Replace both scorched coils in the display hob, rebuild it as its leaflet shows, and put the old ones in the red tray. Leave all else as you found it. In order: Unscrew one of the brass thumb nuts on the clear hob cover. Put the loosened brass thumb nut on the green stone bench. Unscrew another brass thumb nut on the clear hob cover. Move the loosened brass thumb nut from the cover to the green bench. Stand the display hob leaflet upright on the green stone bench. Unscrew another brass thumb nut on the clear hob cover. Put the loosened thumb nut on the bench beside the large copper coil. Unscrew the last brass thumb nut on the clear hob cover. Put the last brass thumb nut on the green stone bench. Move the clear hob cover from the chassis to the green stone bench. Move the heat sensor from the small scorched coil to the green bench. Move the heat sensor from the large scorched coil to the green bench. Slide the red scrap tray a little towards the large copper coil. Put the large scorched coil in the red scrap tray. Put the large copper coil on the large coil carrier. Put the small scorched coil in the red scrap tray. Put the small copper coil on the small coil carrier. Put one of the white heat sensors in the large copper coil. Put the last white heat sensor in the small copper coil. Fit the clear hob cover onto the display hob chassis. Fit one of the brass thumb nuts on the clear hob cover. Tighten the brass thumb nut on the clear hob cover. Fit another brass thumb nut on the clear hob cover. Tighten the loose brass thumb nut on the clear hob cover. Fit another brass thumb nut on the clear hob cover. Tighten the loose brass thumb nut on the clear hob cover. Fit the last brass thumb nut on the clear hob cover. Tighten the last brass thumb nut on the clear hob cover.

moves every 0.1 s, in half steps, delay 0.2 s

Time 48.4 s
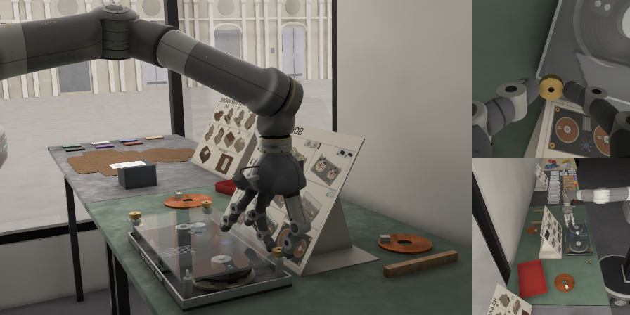C510 R517582494500600500437500578023t500476676i530624658m500522678r470622660e436480541

R500500500500476500500i500492506r500494505
R500498500500432500500t500510497i500492506r500496503
R500498500500404500500i500492506r500498501
R500500500500396500500i500492505
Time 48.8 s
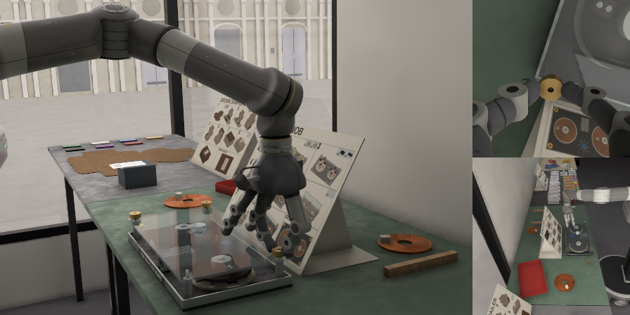C510 R517582494500600500426500567020t500477675i530615665m500520677r470611669e437477540

R500500500500394500500i500492505m500485495
R500500500500394500500i500492504r500502498e507462477
R500500500498392499500i500492504
R500500500498390499500
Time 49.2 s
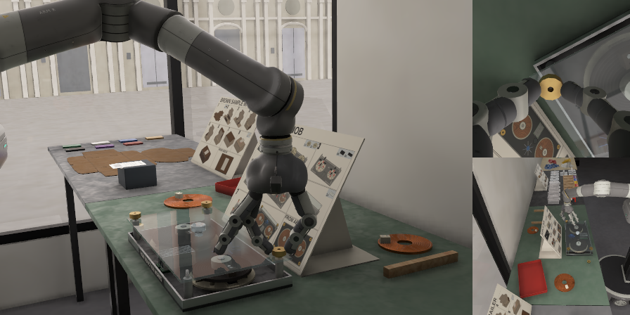C510 R517582494500600500400500493020t500477675i530605671m500520678r470604673e439468534

R500500500500390500500i500493503
R500500500500392500500
R497500501500392500500
R497500501499390502500
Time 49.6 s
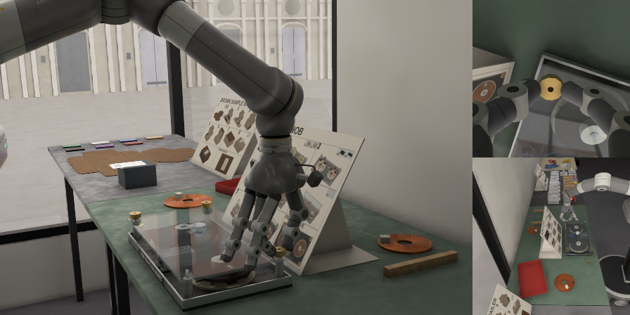C510 R517582494501600500439500420019t500477675i530597675m500520678r470602674e441458527

R497500501499390502500
R498500499500392500500
R498500499500392500500e511474459
R498500499499392502500
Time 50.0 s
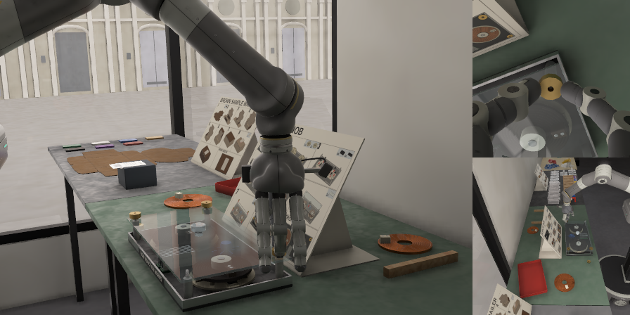C510 R517582494501600500520500402019t500477675i530595676m500520678r470602674e443450517

R498500499499392502500
R498500499502390501500
R498500499502390501500
R498500499500392500500
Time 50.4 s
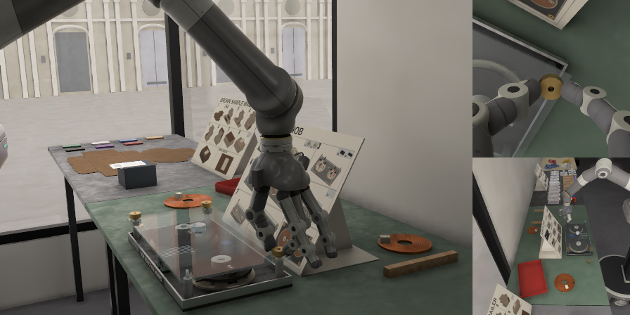C510 R517582494501600500587499450019t500478675i530595676m500520678r470602674e446445507

R498500499500392500500
R498500499500392500500
R498500499500390500500e507492463
R498500499498390499500t500508498m500486495r500506496
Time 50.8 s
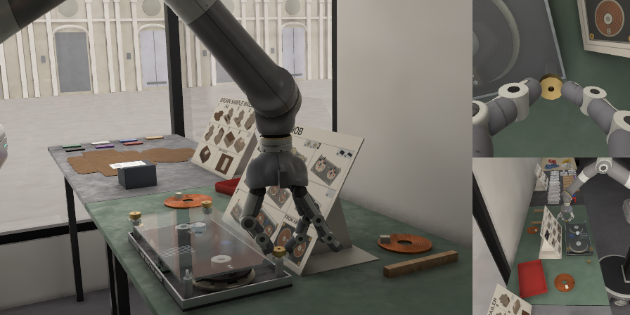C510 R517582494501600500595499532019t500478675i530595676m500520678r470602674e448442496

R498500499498390499500t500507498
R498500499499390502500m500487495
R498500499499390502500t500507498m500488496
R498500499500390500500t500506498
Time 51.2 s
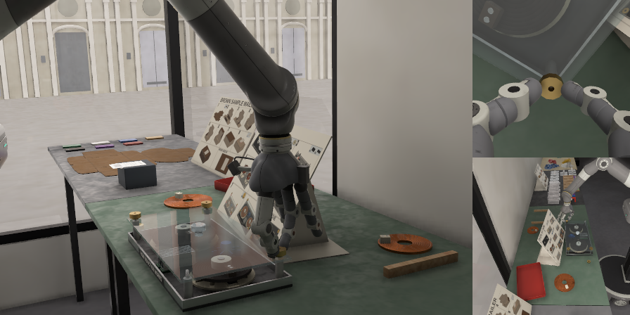C510 R517582494501600500538500592019t500478676i530596675m500520678r470603674e449441487

R498502499500390500500m500489496
R493506496500388500500t500503499i500496502m500498499r500507496
R495506496500390500500t500502499i500503499r500508495
R497508496498390499500i500505498
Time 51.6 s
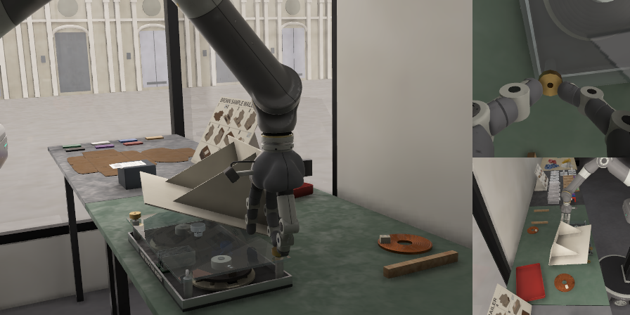C510 R517581494500600500456500590014t500479675i530596675m500516676r470603673e451441477

R497506496498408499500i500504498r500506496
R497506496500452500500i500505497r500504497
Ri500506497r500504497
Ri500507496r500504497
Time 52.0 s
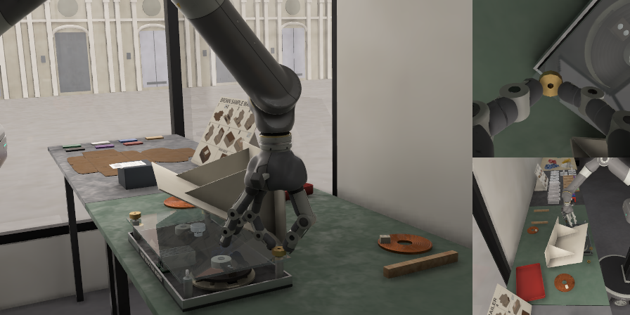C510 R517581494501600500407501535014t500479675i530602673m500517676r470611668e452441470

Ri500506497r500505496
R500500500500500500500i500504497
hold
Rt500503499i500502499r500504497
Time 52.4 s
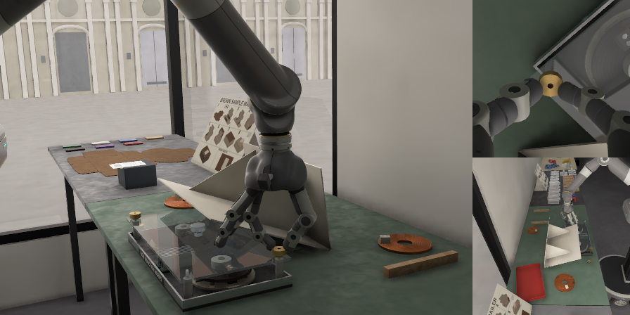C510 R517581494501600501406501535014t500479675i530609669m500517676r470613667e451441469

Rm500497500
R500500500500500500500
hold
Rt500502500m500496499
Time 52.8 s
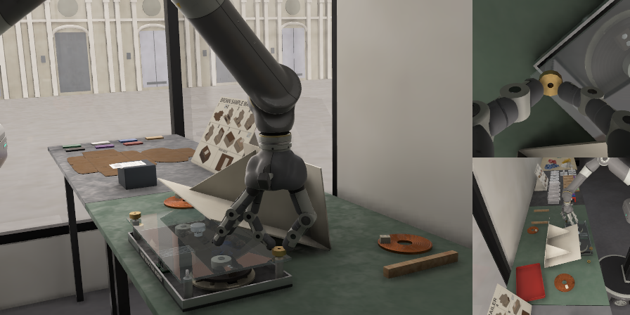C510 R517581494501600501406501534013t500480675i530611667m500517677r470614666e451441469

Rr500502498
Rm500496499
R501504498500504500500t500499500i500503498m500498499
R500508496499508502500t500495501i500508494m500504501r500505496
R500508496499516502500t500491501i500512491m500509501r500514489
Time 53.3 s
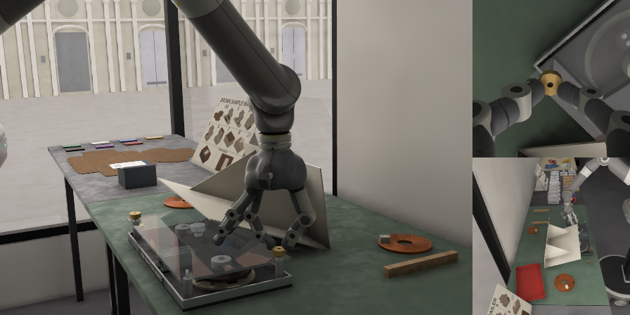C510 R517581494501600501406501535012t500481675i530612667m500516677r470612667e451441470

R500506496500528500500t500491501i500510491m500510501r500513489
R499504497500552500500t500492501m500509501
R499498502500576500500t500496501r500506494
R501498503500594500500m500501500r500505495
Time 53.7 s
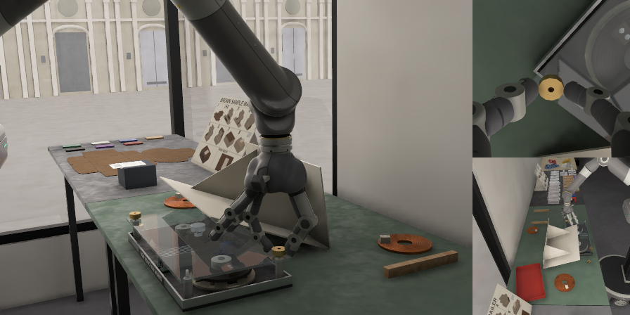C510 R517582493500600500418500557030t500472676i530623658m500526678r470622660e451441472

R500500500500604500500r500505494
R500500500500608500500
R500500500502608501500r500507493
R500500500502608501500
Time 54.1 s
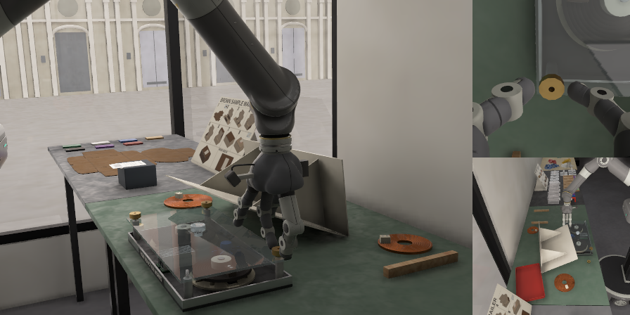C510 R517582494501600500492500600033t500471676i530624657m500527678r470621660e450440480

R500500500500606500500i500501500e492502547
R500500500500608500500i500502499r500503497
R499500502502608501500i500501500r500501499
R498500499502606501500i500499501
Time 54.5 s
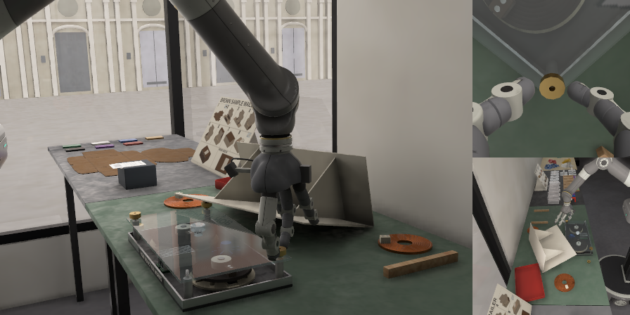C510 R517582494501600500561500579033t500470676i530626656m500527678r470623658e449441490

R499500497500606500500
R500500500500608500500r500504496
R499500502500608500500e490514553
R500500500500606500500
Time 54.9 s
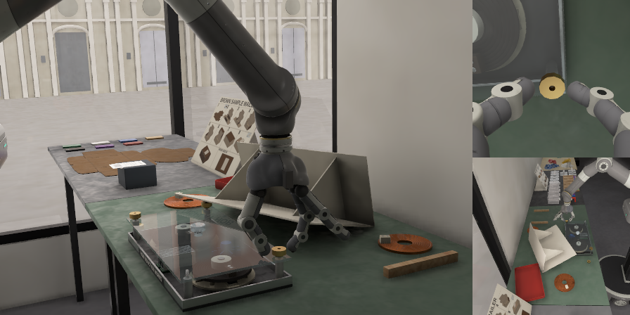C510 R517582494500600500600499507033t500470676i530625657m500527678r470622660e447442499

R500500500500606500500
R500500500500606500500
R500502500500608500500
R500500500500608500500
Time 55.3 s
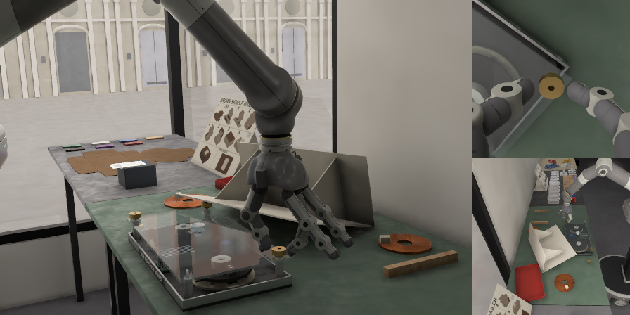C510 R517582494500600500572500431033t500470676i530625657m500527678r470622659e445446510

R500500500500608500500
R500500500500606500500
R500502500500606500500
R500502500500606500500e488538548
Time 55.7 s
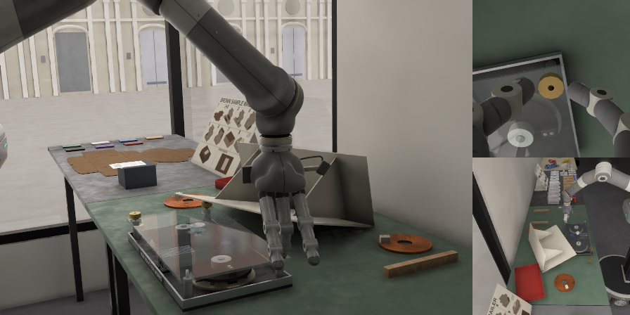C510 R517582494500600500496500400033t500470676i530625657m500527678r470622659e443452520

R500500500500608500500
R500500500500608500500
R501500498500608500500
R501502498500608500500
